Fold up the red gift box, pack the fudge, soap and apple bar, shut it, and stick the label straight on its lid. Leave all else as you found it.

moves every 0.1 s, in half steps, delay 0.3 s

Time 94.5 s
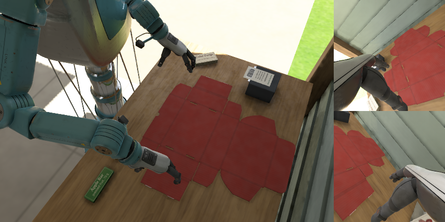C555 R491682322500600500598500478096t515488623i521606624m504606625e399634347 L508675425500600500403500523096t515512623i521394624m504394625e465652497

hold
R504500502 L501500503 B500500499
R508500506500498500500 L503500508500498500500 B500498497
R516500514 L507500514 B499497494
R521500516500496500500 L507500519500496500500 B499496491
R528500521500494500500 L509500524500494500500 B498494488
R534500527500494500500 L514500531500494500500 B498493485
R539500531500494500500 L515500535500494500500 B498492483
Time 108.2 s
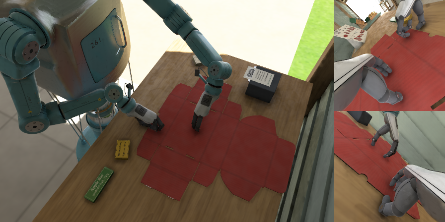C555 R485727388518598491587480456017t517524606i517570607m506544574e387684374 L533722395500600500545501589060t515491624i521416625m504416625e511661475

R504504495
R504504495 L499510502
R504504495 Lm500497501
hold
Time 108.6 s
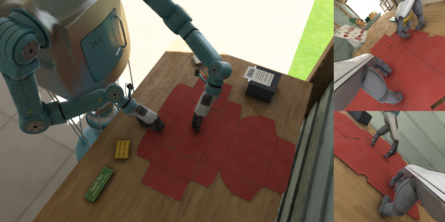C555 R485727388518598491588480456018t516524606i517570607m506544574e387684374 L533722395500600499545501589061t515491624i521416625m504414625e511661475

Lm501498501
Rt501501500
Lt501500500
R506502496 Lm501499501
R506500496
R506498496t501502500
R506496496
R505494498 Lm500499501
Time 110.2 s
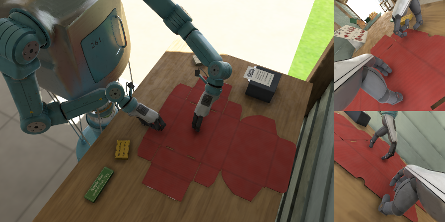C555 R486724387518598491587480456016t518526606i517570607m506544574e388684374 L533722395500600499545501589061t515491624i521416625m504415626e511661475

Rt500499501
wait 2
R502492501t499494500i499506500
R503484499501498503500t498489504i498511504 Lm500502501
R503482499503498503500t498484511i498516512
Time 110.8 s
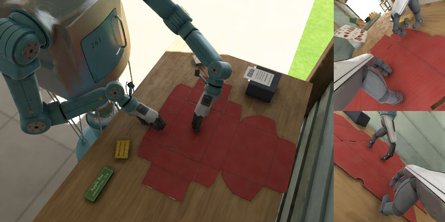C555 R486723387518598491587480456017t517525606i517570607m506544574e388684374 L533722395500600499545501589061t515491624i521416625m504415625e511661475

R503484499502498505500t499485516i499517517 Lt500498500
R503486499502500505500t501483514i500514513 L498512504m500502500
R503490497502500505500t501483507i500515505 L500512504
R506494496502500505500t501484501i500512500 L500514504
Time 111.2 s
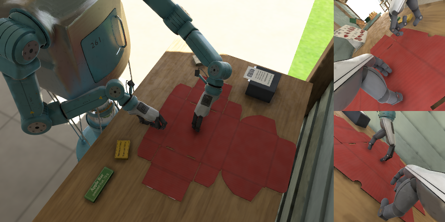C555 R486721387517598492588481457032t516515611i515581613m506544574e389684374 L533722395500600499545501589061t515491624i521416625m504415625e511661475

R511494496502500505500t499490499i500509498
R513496495504500506500t499494499
R517496492504500506500e527504490 L500516504
R520498489503500508500e534502485
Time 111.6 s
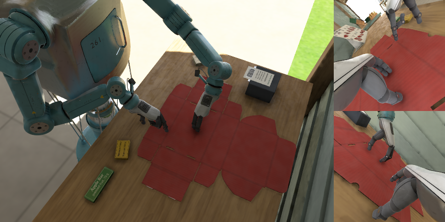C555 R487718386513599493589485457064t516494624i515602625m506544574e391684374 L533722394500600499545501589061t515491624i521416625m504415625e511660474

R519500491503500508500e534500483 L500518504m500502501
R513500495
R505500498501500503500 Lm500502501
Lt500497500
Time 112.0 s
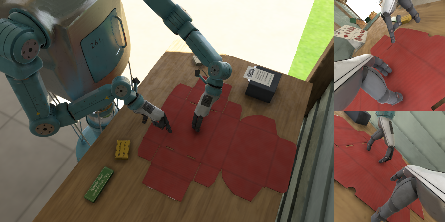C555 R490717385508600496589490456070t515488623i515602625m506544574e397685372 L533722394500600499545501589061t515491624i521416625m504415625e511661474

Li499499500
hold
hold
Lt499496500
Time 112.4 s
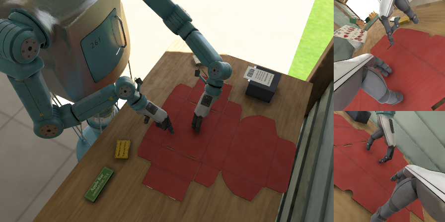C555 R492717384506600497590493456070t515488623i515602625m506544574e400685371 L533722394500600499546501589061t516492624i521416625m504416625e511660474

R503502499 Li500499500
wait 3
R503508499502500501500
R503516499 Lt499495500i501500500
R501518498501500503500
R501516498
R503514499
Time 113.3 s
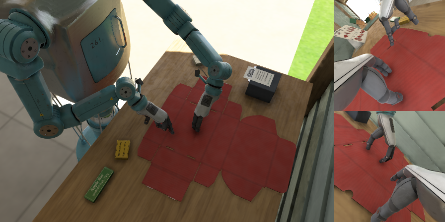C555 R492718384506600497590494456070t515488623i515602625m506544574e400685371 L533722394500600499545501589061t516492624i521416625m504416625e511660474

R502512501 Lt498495500
R502510501
R502508501 Lm499502501
R501506498 Lt498494500
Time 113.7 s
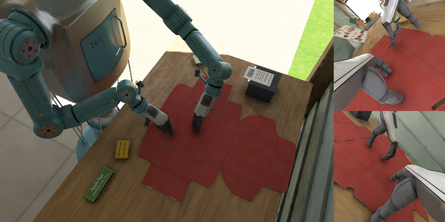C555 R492722384505600497590495456070t515488623i515602625m506544574e400685371 L533722394500600499545501589061t516492624i521415625m504416625e511661474

R501504498
hold
hold
R503504499
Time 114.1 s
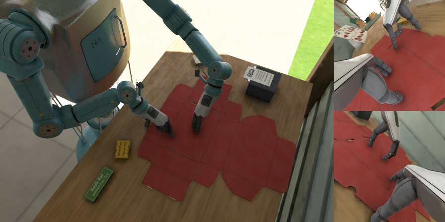C555 R492723384505600497590494456070t515488623i515602625m506544574e399685371 L533722394500600499545501589061t515491624i522415625m504416625e511661474

R505504498
R508502497
R508502497
R506502496
R506502496
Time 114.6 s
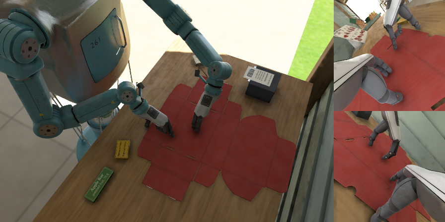C555 R492723384505600498590495456071t515487623i515602625m506544574e400685371 L533722394500600499546501589061t515491624i522416625m504416625e511661474

R507502494 Lt499494501m500502501
R506502496t500502501
R505502498
Lt499494500
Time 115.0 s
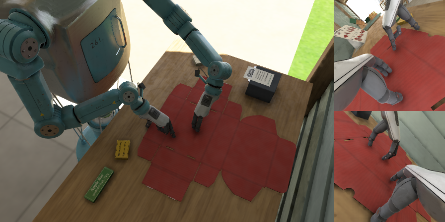C555 R493723384505600498590495456071t515487623i515602625m506544574e401685371 L533722394500600499546501589061t515491624i522416625m504416625e511661474

Lt500496500i499503500m500502500
Rt500504501 Lt500490499i499508500m500504499
Lt501484498i499512499m500507499
R503502497t500505502 Lt501483498i500509499
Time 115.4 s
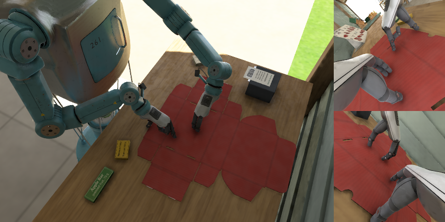C555 R494723383505600498590495456072t515486622i515602625m506544574e401685371 L533722394500600499545500589060t515490625i522416625m504415626e511660474

R504502495 Lt501489499i500506500m500502500
R507502494t500505502 Lt500496499i500500501m500498500
R507502494t500506502 Lt499500500i500497500m500497500
R507502494t500507502 Lt500503500i500496500m500497500
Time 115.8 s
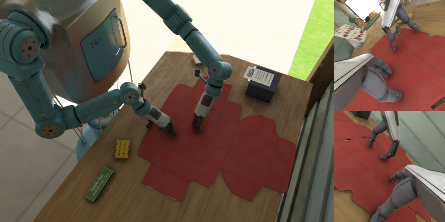C555 R494723383505600498590495456072t515486622i515602625m506544574e401685371 L533722395500600500545500589048t515485624i521422625m504421625e511660474

R507502494t500509503 Lt500504501i500494501m500497501
Lt500505501i500494501
Rt500511504i500504499 Lt500506501
Rt500512504
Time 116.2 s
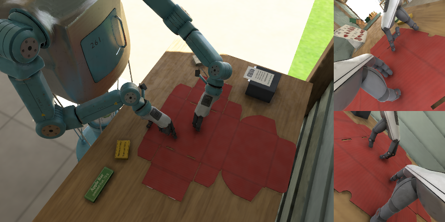C555 R495724383504600498590495456074t515484622i515602625m506544574e402685370 L533722395500600500545501589046t516482624i521424625m504419625e511660474

Rt500513504 Lt500507500
R506502496t500513504 Li500494500m500498500
R509502495t500514504e508498488
R511500494t500515504e510498483
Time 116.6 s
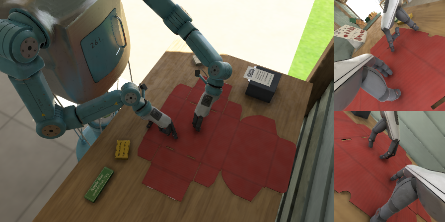C555 R495724383504600498590495456076t515484622i515605624m506544574e402685370 L533722394500600499545501589047t516482624i521423625m504418625e511660474

R509500495498500495500i500499500e501498487 Lt500505501
R503500497495500491500t500513503 Li501495501
R501498498492500488500
R501498498491500485500
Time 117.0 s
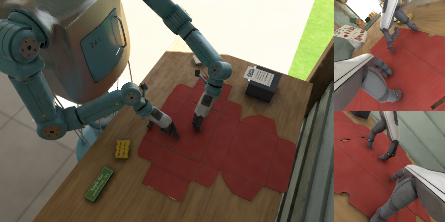C555 R496723382504600498590495456073t515487623i515606623m506544574e404685368 L533722394500600499545501589050t516485624i521422625m504418625e511660474

R500496500492500483500t500507502
R500496500492500483500 Li500495500
R499496502493500486500t501504501 Lm500499500
R499494502494500489500t501502500
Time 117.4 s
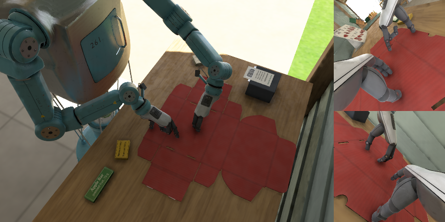C555 R496721382511599494589487456068t515492624i515605623m506544574e401685368 L533722394500600499545501589051t516485624i521421625m504417625e511660474

R499494502494500489500t501500500
R497494501494500489500t500495499
R497494501494500489500t500493498
R499494502496500489500t500494498
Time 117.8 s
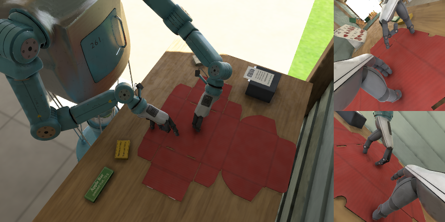C555 R496720382521597490587477457063t515496625i515605623m506544574e397684369 L533722394500600500545500589052t516485624i521420625m504417625e511660474

R499494502497500492500t500496499
R500492500496500494500
R501492498496500494500
R501492498496500494500
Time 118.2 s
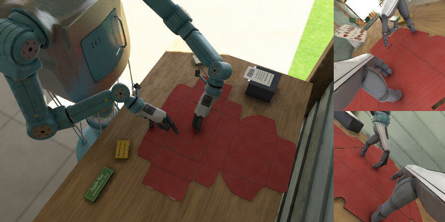C555 R496718382529595486585468458070t516489623i515605623m506544574e394684369 L533722394500600500545500589052t516485624i521420625m504417625e511660474

R500492500498500495500
R500492500498500495500
R500494500497500497500
R501494498497500497500
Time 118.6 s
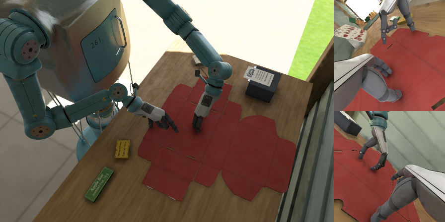C555 R496716382533593484583463459072t515488623i515605623m506544574e392684369 L533722394500600500545500589052t516485624i521420625m504417625e511660474

hold
hold
hold
hold
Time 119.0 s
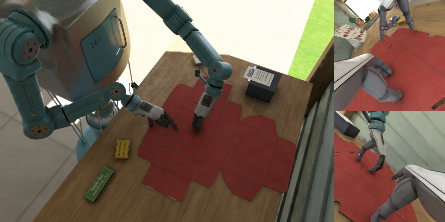C555 R495714382536591482582459460072t515488623i515605623m506544574e391684369 L533722394500600500545500589052t516485624i521420625m504417625e511660474

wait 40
R490502507503500503500t500503501i500497501
R479502512505500509500t500508501i500487502
R474504512504500511500t500513501i500482496
R475506511505500509500t499512501i500485495
R478508510505500509500t499510497i500489487e491498496
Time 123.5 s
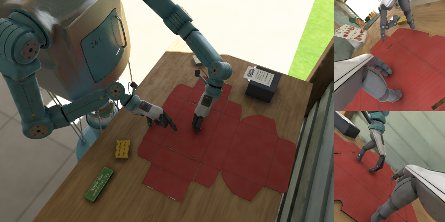C555 R494714383535592483583461459070t515489623i515604624m506544574e391684370 L533722394500600500545500589052t516485624i521420625m504417625e511660474

R481510507504500511500t500510491i501489486
R484510506504500511500t501512484i502489489
R487512505505500509500t501510485i502490495
R489514504505500509500t501510490i501496499
